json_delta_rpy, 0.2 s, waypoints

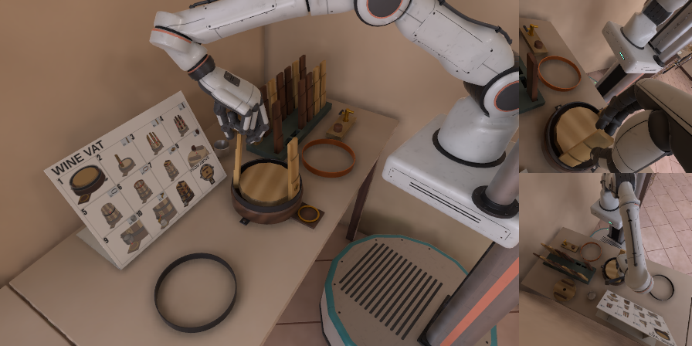R 492 395 993, 2 2 -100, -76 -65 -3, 30, tips 21 40 177, 34 92 178, 10 92 179, -14 57 87, -30 55 79. Camera -69 865 1533, 53 -51 -68, -69 -72 0

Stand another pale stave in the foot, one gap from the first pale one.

{"arm": {"position": {"x": 0.3, "y": 0.9, "z": 0.1}, "rotation": {"roll": -0.3, "pitch": 0.2, "yaw": -0.5}, "thumb": {"thumb_x": 0.4, "thumb_y": 0.2, "thumb_z": 0.0}, "index": {"index_x": 0.6, "index_y": 0.5, "index_z": 0.0}, "middle": {"middle_x": -0.5, "middle_y": 0.1, "middle_z": 0.0}, "ring": {"ring_x": 0.0, "ring_y": 0.0, "ring_z": 6.0}, "little": {"little_x": 0.0, "little_y": 1.0, "little_z": 4.0}}}
